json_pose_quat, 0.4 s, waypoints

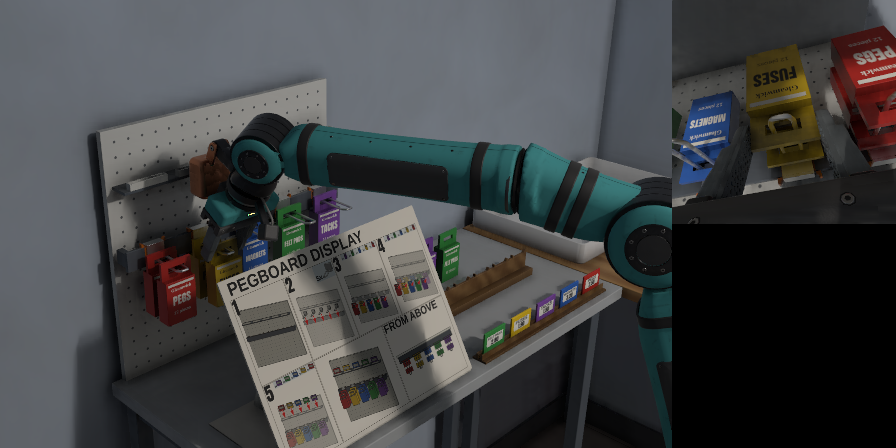R 775 427 1057, 49 8 -87, -16 99 1, 54. Camera -416 1041 1672, 75 -53 -40, -57 -82 0
{"arm": {"position": [0.775, 0.427, 1.057], "rotation": [0.258, -0.076, 0.963, 0.023], "gripper": 0.054}}

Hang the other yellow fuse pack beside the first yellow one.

{"arm": {"position": [0.778, 0.428, 1.057], "rotation": [0.261, -0.071, 0.963, 0.022], "gripper": 0.072}}
